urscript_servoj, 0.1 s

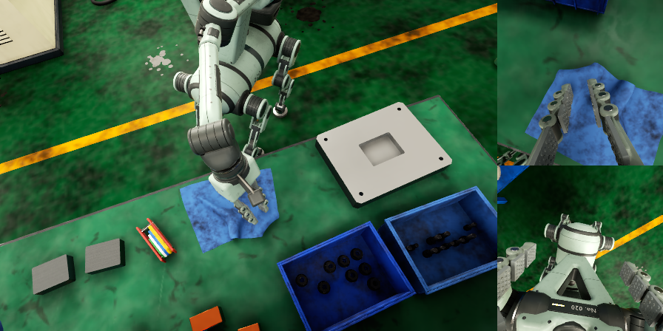R joints 146 17 -92 96 -35 98 -99, 332 28 1087, 0 0 -100, 0 -100 0, 116. L joints 109 1 109 34 52 83 43, 724 476 905, 8 29 -95, 97 -25 0, 25. Torso joints 228. Camera 897 611 1544, -37 -28 -89, -44 89 -9
servoj([2.5420, 0.3041, -1.6113, 1.6685, -0.6190, 1.7159, -1.7211]) # right
rq_move(0) # right
servoj([1.9048, 0.0101, 1.8987, 0.5901, 0.9067, 1.4418, 0.7498]) # left
rq_move(201) # left
set_torso([0.228])

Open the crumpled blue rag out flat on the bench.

servoj([2.5411, 0.3050, -1.6118, 1.6711, -0.6196, 1.7142, -1.7206]) # right
servoj([1.8934, 0.0246, 1.9470, 0.5943, 0.8871, 1.4215, 0.7555]) # left
set_torso([0.229])
